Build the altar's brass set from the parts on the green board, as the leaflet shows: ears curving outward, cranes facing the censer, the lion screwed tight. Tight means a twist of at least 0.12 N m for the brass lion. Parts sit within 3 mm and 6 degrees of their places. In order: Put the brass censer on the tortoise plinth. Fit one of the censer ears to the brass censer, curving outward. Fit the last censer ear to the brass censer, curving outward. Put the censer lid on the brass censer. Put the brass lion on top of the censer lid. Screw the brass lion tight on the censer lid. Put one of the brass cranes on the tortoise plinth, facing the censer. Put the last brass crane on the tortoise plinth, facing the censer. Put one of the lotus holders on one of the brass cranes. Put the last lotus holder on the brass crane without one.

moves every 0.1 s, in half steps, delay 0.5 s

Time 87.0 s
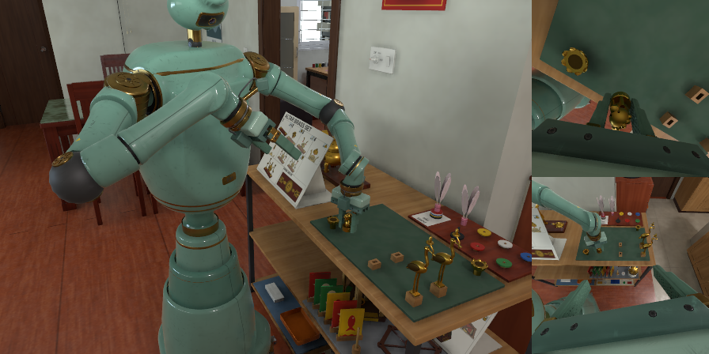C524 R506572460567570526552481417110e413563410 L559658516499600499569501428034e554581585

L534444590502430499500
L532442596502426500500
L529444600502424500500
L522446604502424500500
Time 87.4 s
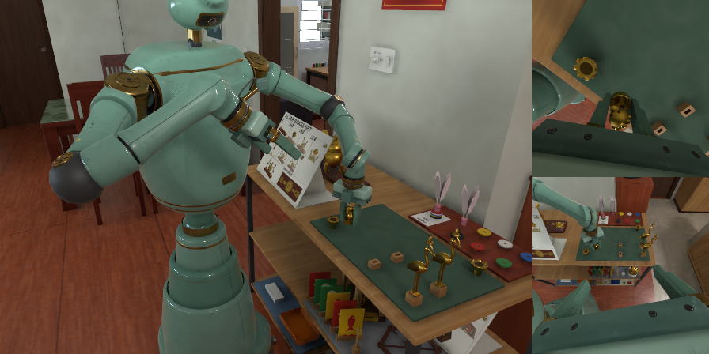C524 R506572460567570526552481417110e413563410 L563652525499600500585501447034e555576594

L515450607502426500500
L509456609500426502500
L502458610500424500500
L498460613500424500500
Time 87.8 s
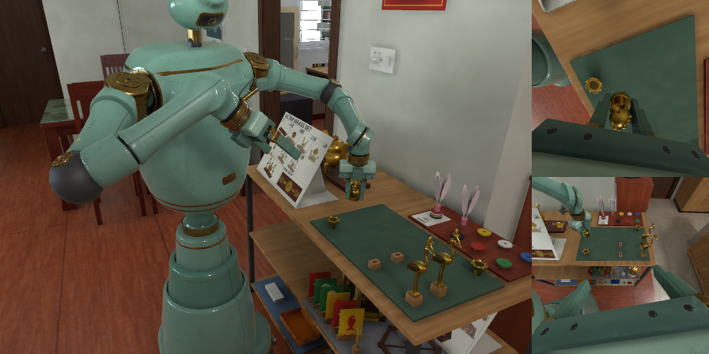C524 R506572460567570526552481417110e413563410 L570642542500600501600501491034e555568608

L496460612500424500500
L496460612500424500500
L496462612500426498500
L496462612500426498500
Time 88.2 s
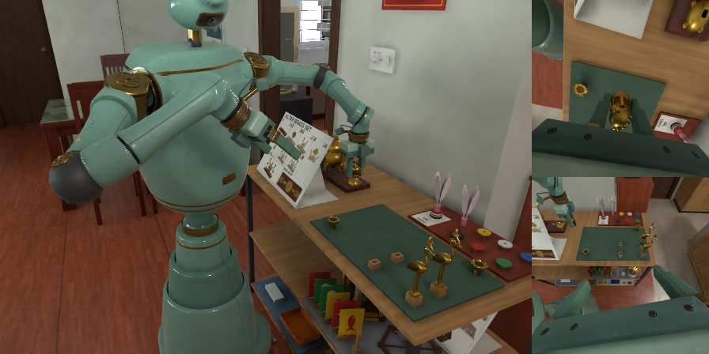C524 R506572460567570526552481417110e413563410 L573632565499600500589501546034e548557627

L496462612500426498500
L497468615500426498500e430460533
L497476615500428500500e436468526
L498486613500432500500e448478518
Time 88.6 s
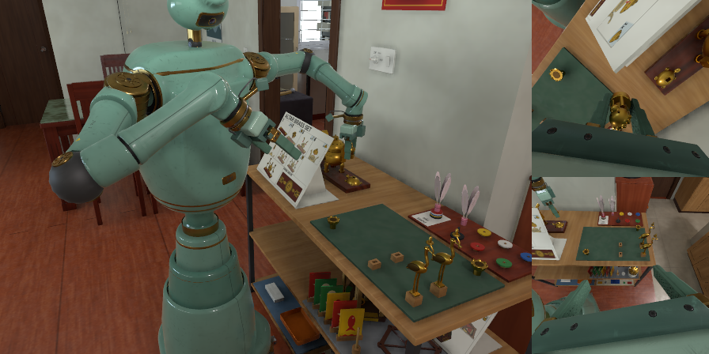C524 R506572460567570526552481417110e413563410 L573622593500600500543500590034e531542646

L497494615500434500500
L497504616500438500500
L497512615500440500500
L498514602500448500500
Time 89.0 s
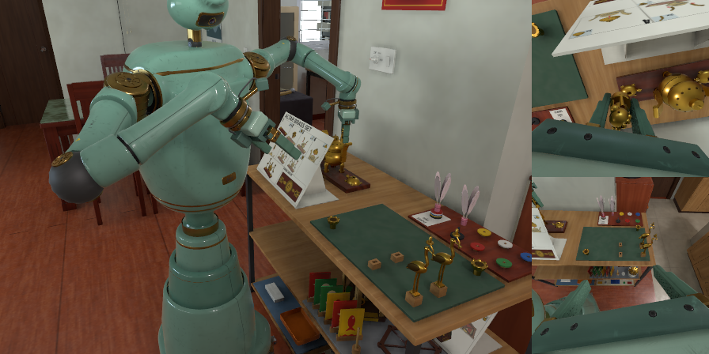C524 R506572460567570526552481417110e413563410 L573616617501600500489501599034e516533654

L498512584502458500500
L499508557502470499500e500506502
L500504535502482499500e495508503
L499500520500490500500
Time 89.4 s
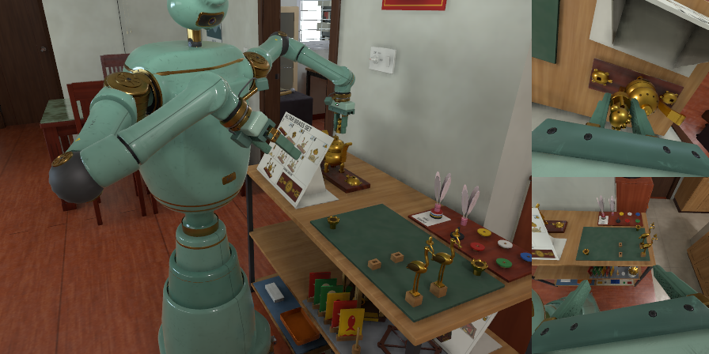C524 R506572460567570526552481417110e413563410 L573617642500600499444501583034e509529656

L500500510500494500500
hold
hold
hold
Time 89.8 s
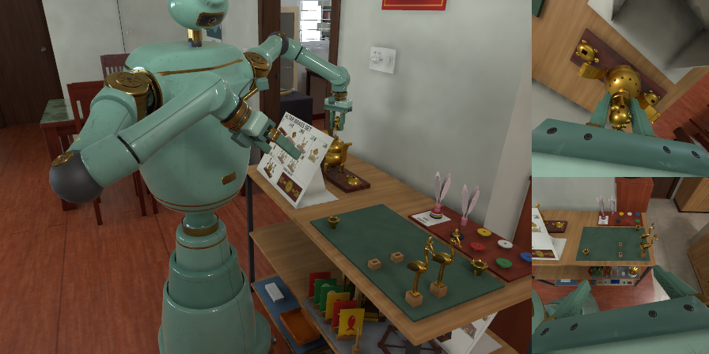C524 R506572460567570526552481417110e413563410 L573619655500600500426500567034e508530656

hold
hold
L498500500
L498504500
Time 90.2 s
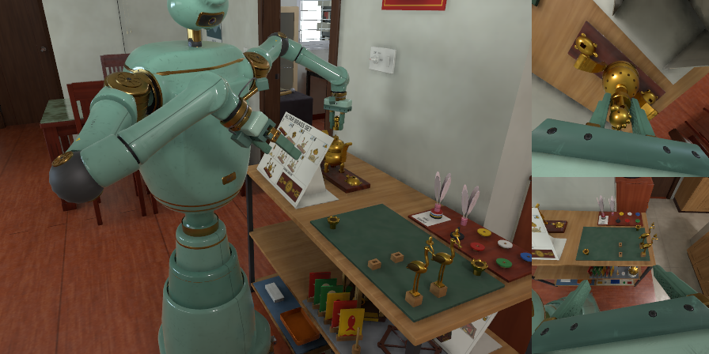C524 R506572460567570526552481417110e413563410 L573619657500600500423500564034e508530656

L498506500
L500508500
L500510500
L500510502
L498508501
L498508500
L498510500
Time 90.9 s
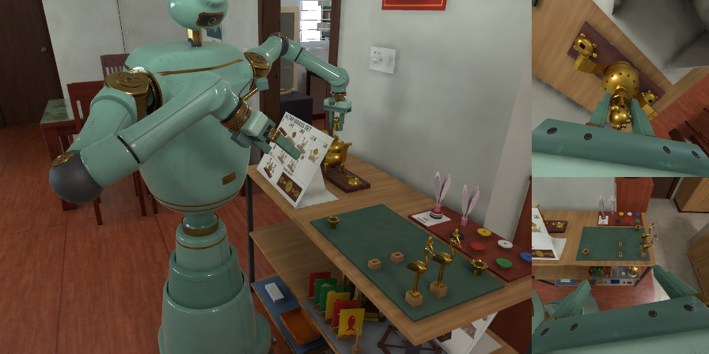C524 R506572460567570526552480417110e413563410 L573620657500600500424500564034e509530656

L500510500
L500510500
L500510500
L500508500
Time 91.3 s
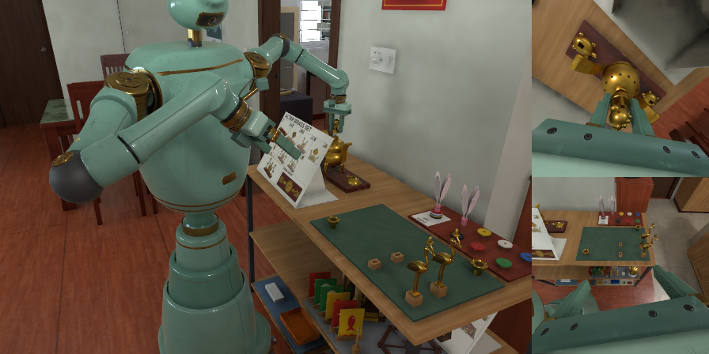C524 R506572460567570526552481417110e413563410 L573623657500600500424500564034e509531656

L500506500
L498504500
L498504500
L500500500
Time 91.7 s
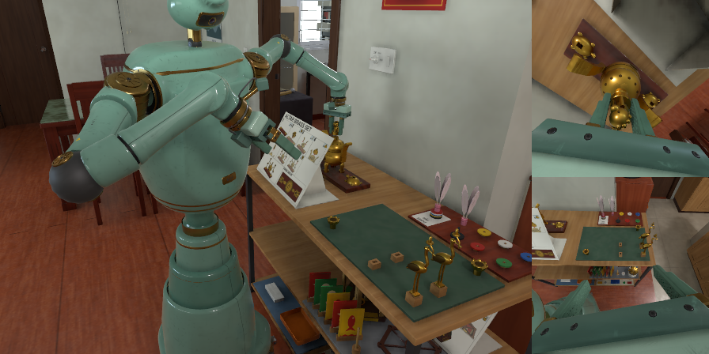C524 R506572460567570526552480417110e413563410 L573626657500600500423500564034e511532656

hold
hold
hold
hold
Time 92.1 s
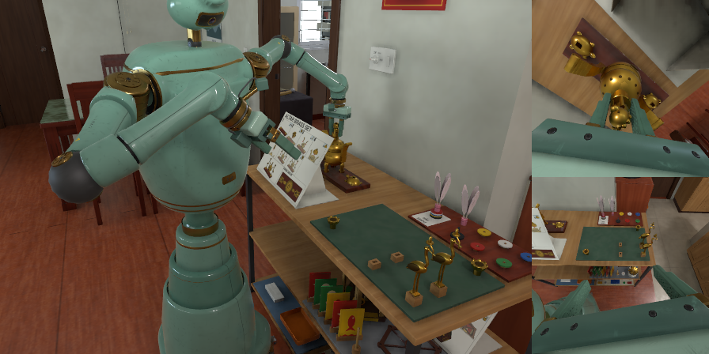C524 R506572460567570526552480417110e413563410 L573627657501600500423501564034e511533656

hold
L498500500500524500500
L498502500500554502500
L500502502500580502500
L500504502500598500500
L500504502502606500500e490520506
L500504502502608500500
L500504502502610500500
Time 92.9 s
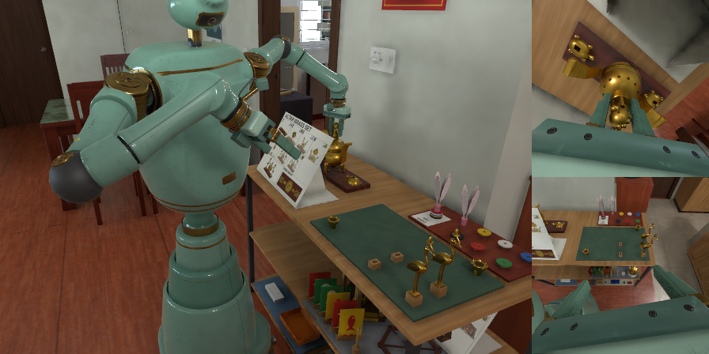C524 R506572460567570526552480417110e413563410 L573627657501600500437501578034e511533656

L499504504502610500500e491520504
L499504504502610500500
L501504502502608500500
L501504502502608500500e493520502
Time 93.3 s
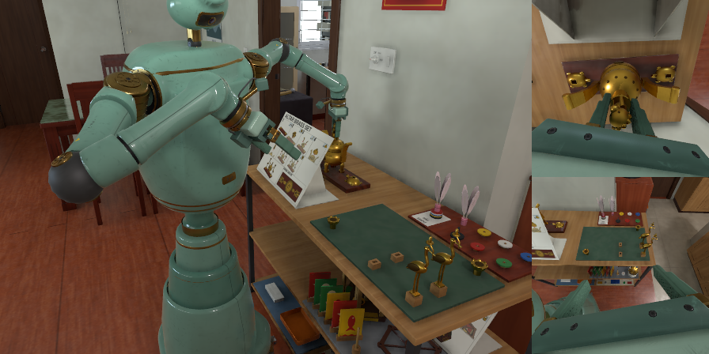C524 R506572460567570526552481417110e413563410 L573627657500600499509501600034e509537657

L501506502502610499500
L501506502502610499500
L501506502502608499500
L501506502502608499500e493522502
